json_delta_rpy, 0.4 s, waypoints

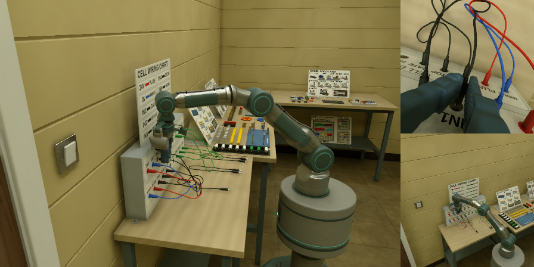R 627 348 198, 7 -6 -100, -14 99 -7, 9. Base. Camera 125 1365 716, 30 -89 -34, -95 -32 0

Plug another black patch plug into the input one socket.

{"arm": {"position": {"x": 13.6, "y": 1.7, "z": -1.6}, "rotation": {"roll": 0.0, "pitch": -0.1, "yaw": 0.2}, "grip": 0.00}}
